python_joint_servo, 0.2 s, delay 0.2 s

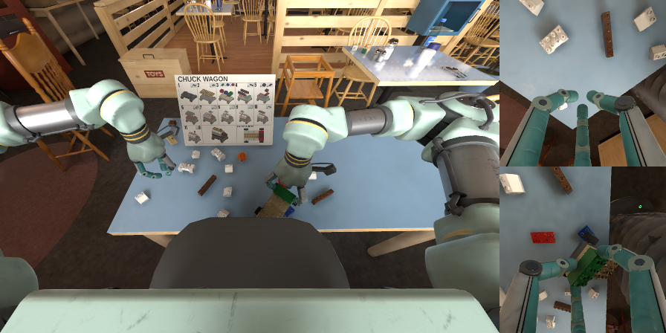R joints 91 33 -91 132 -125 108 99, 355 -110 850, 0 0 -100, -83 57 0, 47, tips 0 -18 140, 37 10 145, -36 6 145. L joints 98 58 -98 120 -120 105 -74, 420 280 861, 0 0 -100, -23 -97 0, 16, tips 0 16 146, 14 -8 146, -13 -8 147. Torso joints 264. Base. Head 0 52. Camera 101 1 1293, 62 0 -79, 0 -100 0
right.servo_j([1.587, 0.573, -1.596, 2.298, -2.179, 1.883, 1.723])
right.gripper.move(0.047)
right.move_thumb(0.000, -0.018, 0.140)
right.move_index(0.037, 0.010, 0.145)
right.move_middle(-0.036, 0.006, 0.145)
left.servo_j([1.703, 1.007, -1.710, 2.094, -2.100, 1.828, -1.297])
left.gripper.move(0.016)
left.move_thumb(0.000, 0.016, 0.146)
left.move_index(0.014, -0.008, 0.146)
left.move_middle(-0.013, -0.008, 0.147)
torso.move(0.264)
base.move(0.000, 0.000, 0.000)
head.move(-0.001, 0.901)

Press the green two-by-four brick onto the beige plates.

right.servo_j([1.548, 0.545, -1.546, 2.257, -2.216, 1.946, 2.011])
right.gripper.move(0.031)
right.move_index(0.009, 0.005, 0.136)
right.move_middle(-0.008, 0.005, 0.136)
head.move(0.002, 0.900)
